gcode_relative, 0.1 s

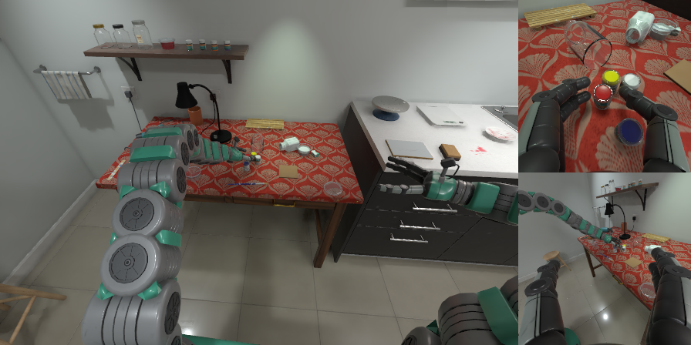R 541 -304 306, 47 88 -13, 87 -48 -9, 126, tips 0 -75 146, 12 74 147, -12 74 147. L 915 166 49, 70 -48 -53, -56 -83 1, 40, tips 0 29 145, 12 -28 147, -12 -28 147. Camera 33 9 738, 74 8 -67, 11 -99 0

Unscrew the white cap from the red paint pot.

T2 G91 G1 X0.0 Y-0.3 Z-4.9 A0.0 B0.0 C0.0 S40.4
